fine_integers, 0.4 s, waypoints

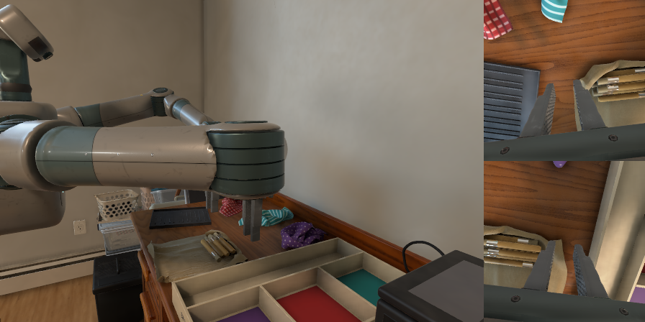R 560 -285 89, 0 0 -100, -6 -100 0, 30. L 558 -40 89, -1 0 -100, -2 -100 0, 31. Base. Camera 158 -876 423, 52 84 -18, 85 -52 2
55988,-28457,8943,31395,-914,-10,3000,55820,-4030,8894,31385,-243,-97,3056,0,0,0

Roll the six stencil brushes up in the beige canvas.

54922,-27396,5518,30842,-5991,-46,3000,54669,-6239,6365,30660,6946,-33,3056,0,0,0
